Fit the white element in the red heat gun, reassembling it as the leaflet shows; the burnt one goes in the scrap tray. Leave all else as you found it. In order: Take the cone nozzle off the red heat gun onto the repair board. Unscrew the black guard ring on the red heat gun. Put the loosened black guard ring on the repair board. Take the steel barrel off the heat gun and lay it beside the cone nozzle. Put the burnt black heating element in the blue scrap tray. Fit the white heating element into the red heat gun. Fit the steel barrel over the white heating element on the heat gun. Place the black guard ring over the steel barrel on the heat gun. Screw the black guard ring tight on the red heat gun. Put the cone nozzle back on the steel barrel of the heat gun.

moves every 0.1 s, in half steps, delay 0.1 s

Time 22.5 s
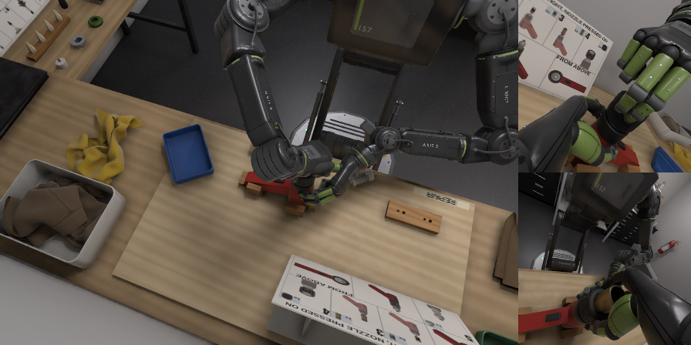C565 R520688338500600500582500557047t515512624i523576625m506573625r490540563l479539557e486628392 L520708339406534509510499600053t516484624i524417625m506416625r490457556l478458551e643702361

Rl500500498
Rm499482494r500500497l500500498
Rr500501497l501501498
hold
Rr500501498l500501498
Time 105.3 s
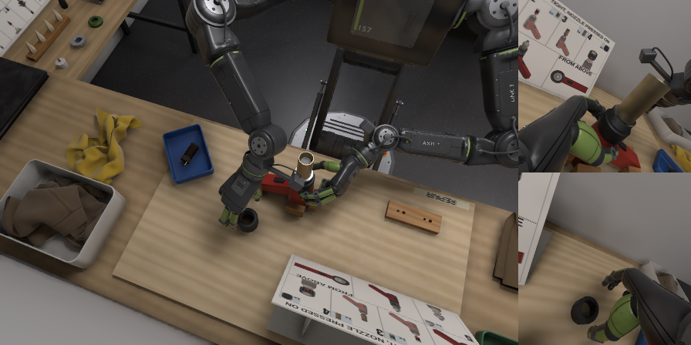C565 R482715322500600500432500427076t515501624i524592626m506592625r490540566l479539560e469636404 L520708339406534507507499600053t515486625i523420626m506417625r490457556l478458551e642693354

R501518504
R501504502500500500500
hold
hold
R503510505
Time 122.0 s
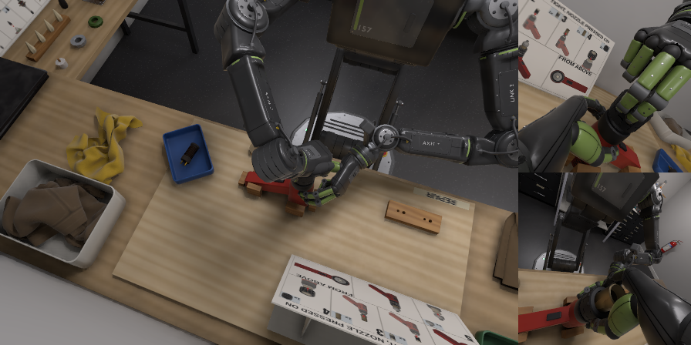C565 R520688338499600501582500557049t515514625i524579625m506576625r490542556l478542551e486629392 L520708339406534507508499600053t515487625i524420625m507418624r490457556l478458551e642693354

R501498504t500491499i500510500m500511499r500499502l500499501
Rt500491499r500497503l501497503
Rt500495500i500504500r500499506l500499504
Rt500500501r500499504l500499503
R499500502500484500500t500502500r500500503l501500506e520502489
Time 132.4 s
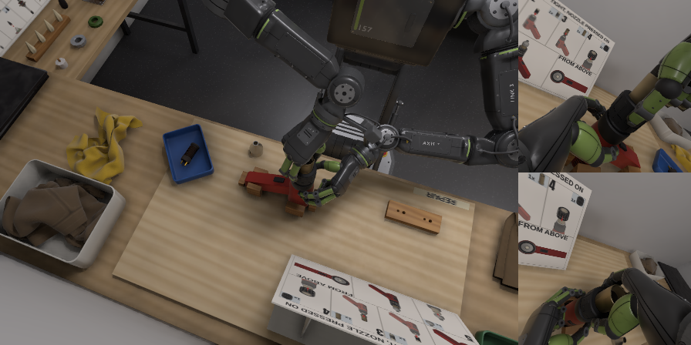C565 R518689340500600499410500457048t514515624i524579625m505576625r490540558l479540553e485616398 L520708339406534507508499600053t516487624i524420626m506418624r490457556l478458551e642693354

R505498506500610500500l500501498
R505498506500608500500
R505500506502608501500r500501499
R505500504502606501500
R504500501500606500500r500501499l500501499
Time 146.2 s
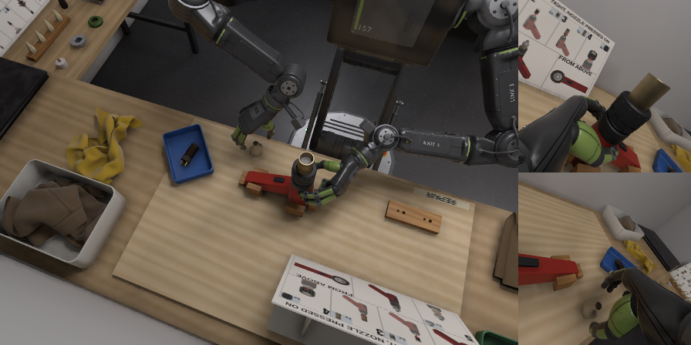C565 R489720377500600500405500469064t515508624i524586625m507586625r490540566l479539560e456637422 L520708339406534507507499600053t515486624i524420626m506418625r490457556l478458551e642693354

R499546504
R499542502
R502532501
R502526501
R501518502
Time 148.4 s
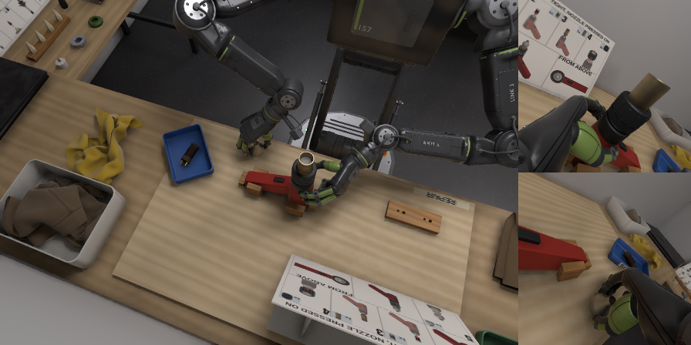C565 R488732378500600500405500469036t515519625i524570626m506570626r490540566l479539560e457645419 L520708339406534507507499600053t515486624i524420626m506418625r490457556l478458551e642693354

Rt503535488i498484495m499484493l501500497
Rt503533489i498484495r500500497
Rt503533489i498482495m500483494r500500497l501501497
hold
Rr500500497l500500498
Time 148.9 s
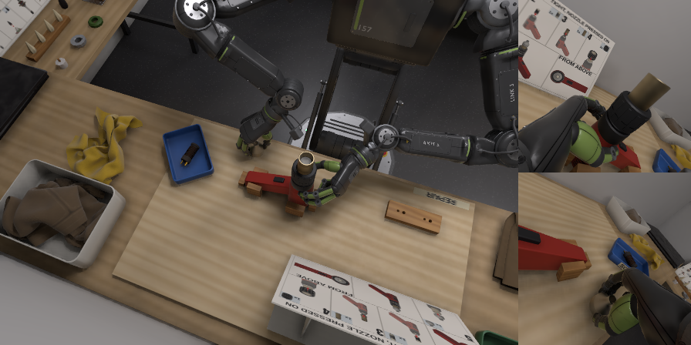C565 R488732378500600500405500469032t516522624i524569625m506569625r490540561l479539555e457645419 L520708339406534507507499600053t515486624i524420626m506418625r490457556l478458551e642693354

Rr500500497l500500498
hold
hold
R501480502t502534488r499501498l500501498
R501458502
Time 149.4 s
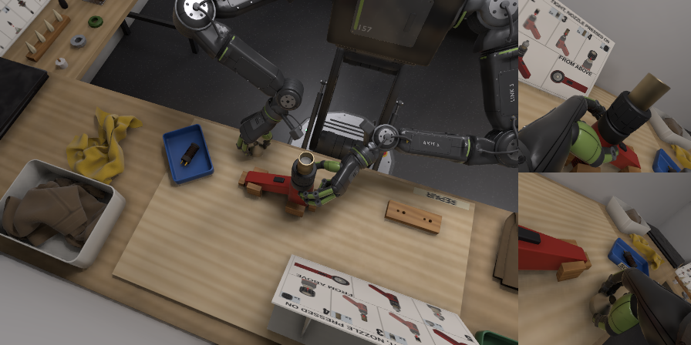C565 R488731378500600500405500469032t515522624i524569625m506569625r490540558l479540553e456644419 L520708339406534507507499600053t515486624i524420626m506418625r490457556l478458551e642693354

R504434499500498500500
R511418493500496500500r500502499l500501499
R516408482500494500500
R521404473500492500500e513442500
R530404463500490500500
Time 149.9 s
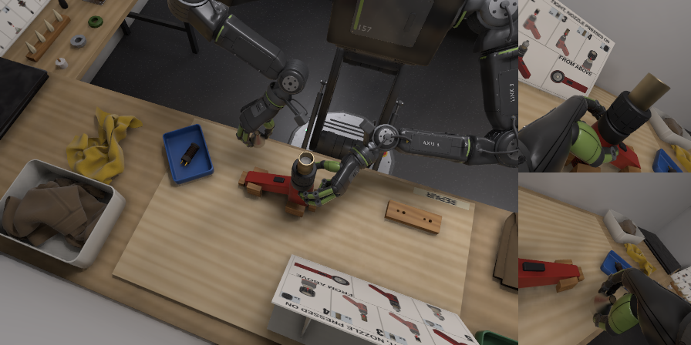C565 R491712375500600500406500465032t515522624i524569626m506569625r490542556l478541551e456635423 L520708339406534507507499600053t515486624i524420626m506418625r490457556l478458551e642693354

R536406459500490500500
R538406457500490500500
R536406457500490500500
R539404455500488500500
R543402455500488500500
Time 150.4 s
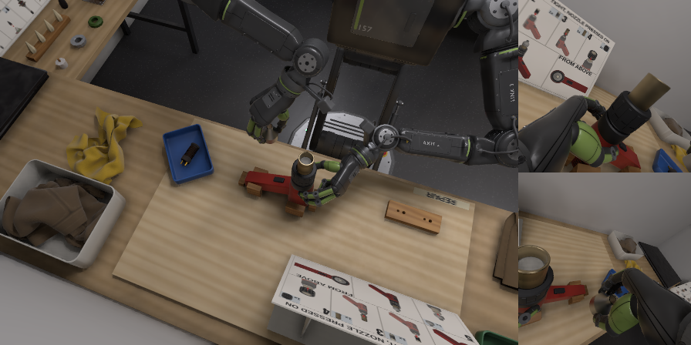C565 R501684362500600500411500455032t515522624i524569626m506569625r490542556l478541551e464619418 L520708339406534507507499600053t515486624i524420626m506418625r490457556l478458551e642693354

R543404455500490500500e541452481
R541412454500490500500e544456478
R548434446500490500500
R551458436498490499500
R548486437498492499500t504533488i497482494r500501500
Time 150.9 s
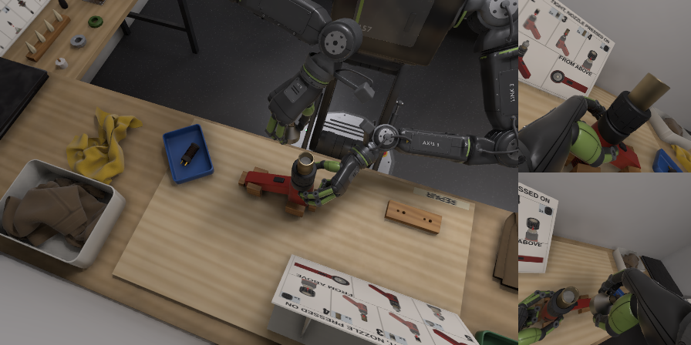C565 R512665349500600500415500448032t514522624i524569626m506569625r490542556l478541551e473610413 L520708339406534507507499600053t515486624i523420626m506418625r490457556l478458551e642693354

R541504448
R526520470499498502500
R512524489
R502516501498500499500
hold
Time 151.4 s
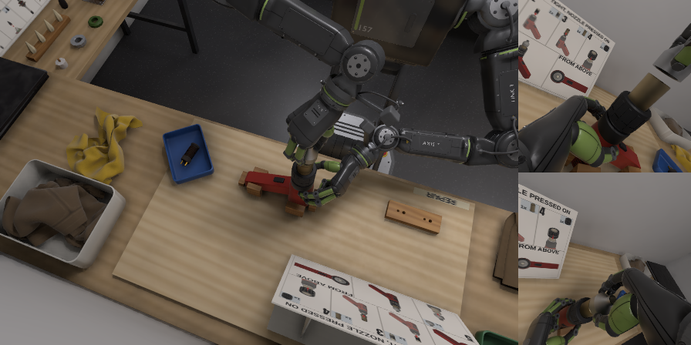C565 R519669339500600500416500445032t515522624i524569625m506569625r490543556l478541551e482611403 L520708339406534507507499600053t515486624i523420626m506418625r490457556l478458551e642693354

hold
R499498502
hold
R498502501
R496504501
hold
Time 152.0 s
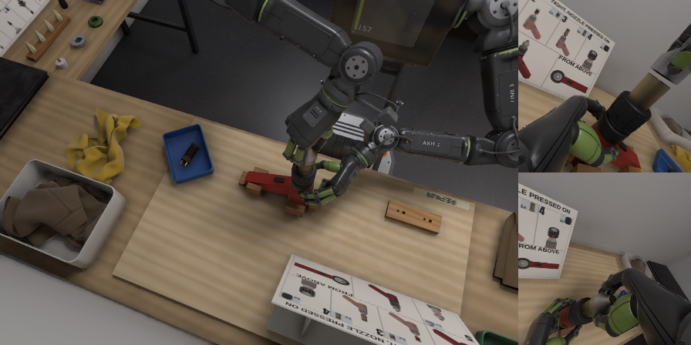C565 R519669339500600500416500445032t515522624i524569625m506569625r490543556l478541551e482612403 L520708339406534507507499600053t515486624i523420626m506418625r490457556l478458551e642693354

hold
hold
R499502504498500499500
R499506504497500497500
R499508504
R501508504
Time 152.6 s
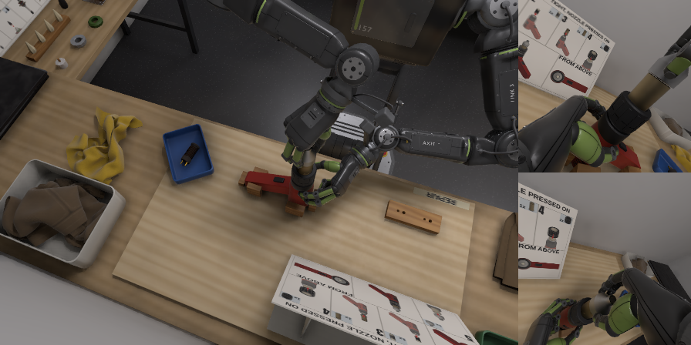C565 R518671339501600498416500445032t515522624i524569625m506569625r490543556l478541551e481612403 L520708339406534507507499600053t515486624i523420626m506418625r490457556l478458551e642693354

R501508504
R499506504
R499504504
hold
hold
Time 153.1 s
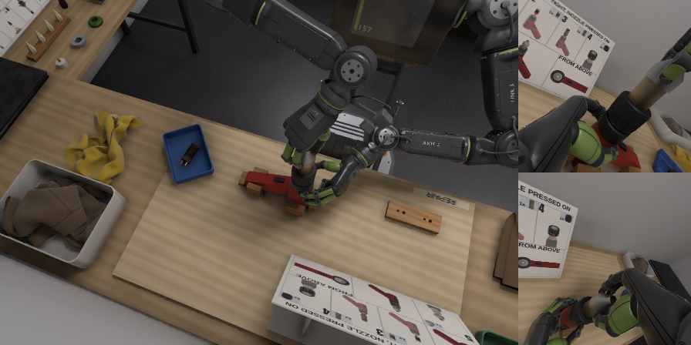C565 R518672339501600498416500445032t515522624i524569625m506569625r490543556l478541551e480613403 L520708339406534507507499600053t515486624i523420626m506418625r490457556l478458551e642693354

hold
R499506502
R499512502
R499516502
R499516502
R501520502
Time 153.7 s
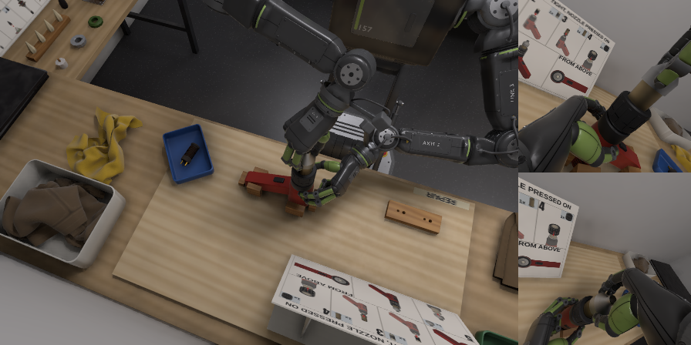C565 R518675339501600498416500445032t515522624i524569625m506569625r490543556l478541551e480614402 L520708339406534507507499600053t515486624i523419626m506418625r490457556l478458551e642693354

R501522504
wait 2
R499510504
R498506506
R500500506
R500496506
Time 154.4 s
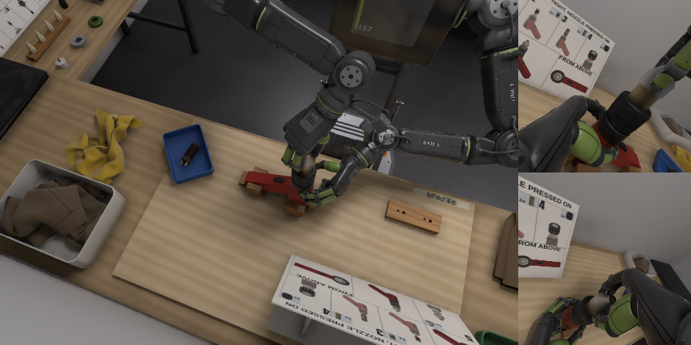C565 R518675339501600498416500445032t515522624i524569625m506568625r490543556l478541551e480615402 L520708339406534507507499600053t515486624i523419626m506418625r490457556l478458551e642693354

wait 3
R501496504
R499494504
hold
R499494502
hold
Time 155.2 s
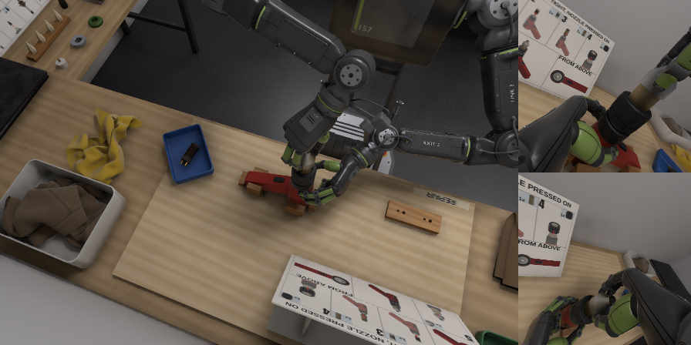C565 R518675339501600498416500445032t516521624i524569625m506569625r490543556l478541551e480615402 L520708339406534507507499600053t515487624i524420626m506418625r490457556l478458551e642693354

hold
R501498502t501518496i499491498m500492497 Lt500490499i500505499m500505499
R501502502t501500500i500499500m500499500 Lt499500500i500501500m500501500
Rt500498500i500502500m500502500 Lt500502500i500498500m500498500
R499498502t500496500i500504500m500504500 L501498502t500504500i500496500m500496500
R501486502t500492500i499511500m500511500r500499502l500499501 L510494501t500510500i500489500m500489500r500501502l500501501e510508507
R501470502t500485500i500519500m500519500r500500504l501498505 L525488501t500518499i500482499m500482500r500503503l501503503e526510512
R504448501501500502500t500489500i499515500m500514500r500499504l500499504 L544480501t500514500i500487499m500489500r500502506l501502505e543498509
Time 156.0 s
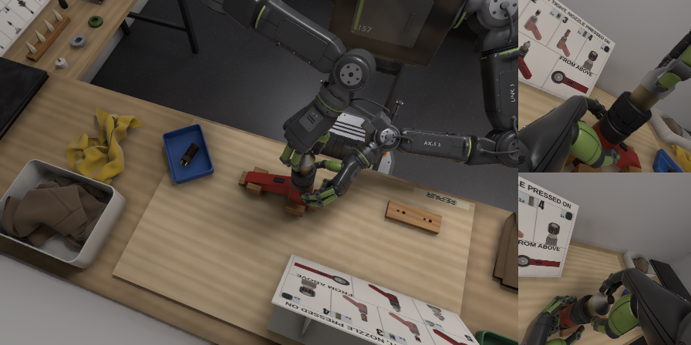C565 R518673339501600498416500445054t516512624i524581626m506580626r490542558l478540552e480614403 L522707339406534507507499600076t515498624i524408626m506406625r490458557l478460552e645694355

R504432501t499495500i500506500m500506500r500498506l500499503 L559474499t500507500r500501504e557480505
R499426504r500498505l500499504 L566466497
R487428509i500498500r500499504l501499504 L566458497r500500502l500499503
R468440522l501500504 L559456497
R450450535r500500502 L553456497r500500502
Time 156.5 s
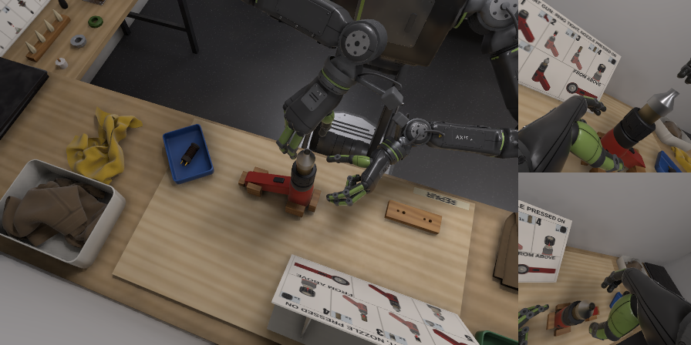C565 R516655341500600499416500445065t515507624i524587626m506586625r490540565l479539559e480607408 L539698338406534507507499600089t515505624i524401625m506401625r490459563l478460558e661686357

R439460542e461488553 L539466502r500500502l500500501
R440466538e463492552 L524478503r500500502
R453476530 L511488504r500500502l500501501
R471486518502500501500
R487492509
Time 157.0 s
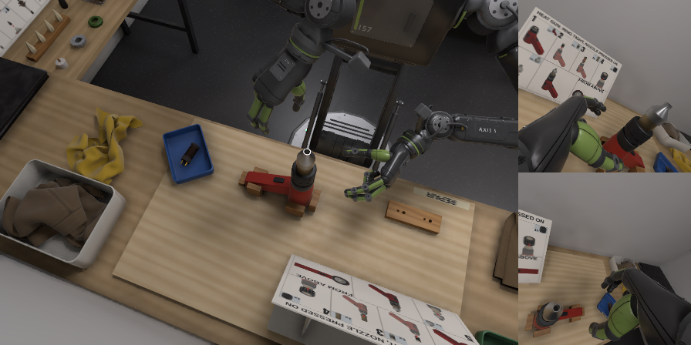C565 R503647349500600499416500445065t515507624i524586626m506586625r490540566l479539560e472605420 L545693338406534507507500600089t515505624i524401625m506401625r490459565l478461559e668682358

hold
hold
hold
R499498504
hold
hold
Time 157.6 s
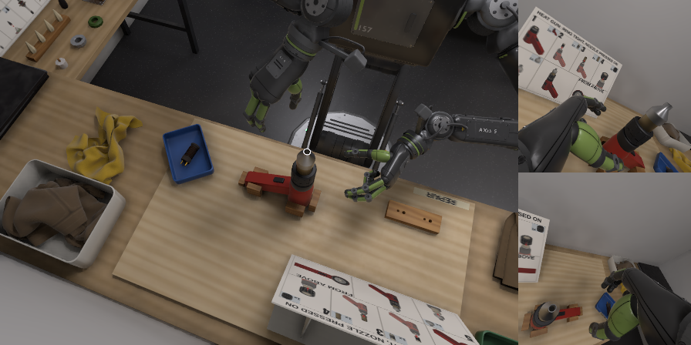C565 R502647350500600500416500445065t515507624i524586626m506586625r490540566l479539560e471605420 L546693338406534507507500600089t515505624i524401625m506401625r490459565l478461559e668682358

hold
hold
hold
hold
hold
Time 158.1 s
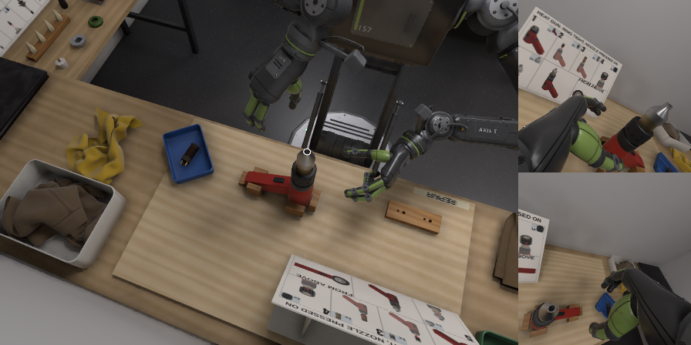C565 R502647350500600500416500445065t515507624i524586626m506586625r490540566l479539560e471605420 L546693338406534507507499600089t515505624i524401625m506401625r490459565l478461559e668682358

hold
hold
hold
hold
hold
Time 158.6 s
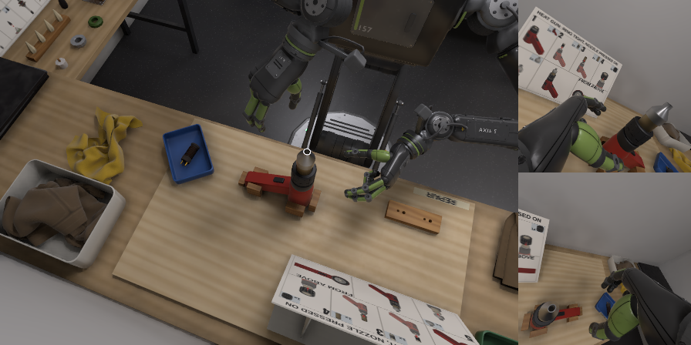C565 R502647350500600500416500445065t515507624i524586626m506586625r490540566l479539560e471605420 L546693338406534507507499600089t515505624i524401625m506401625r490459565l478461559e668682358

done
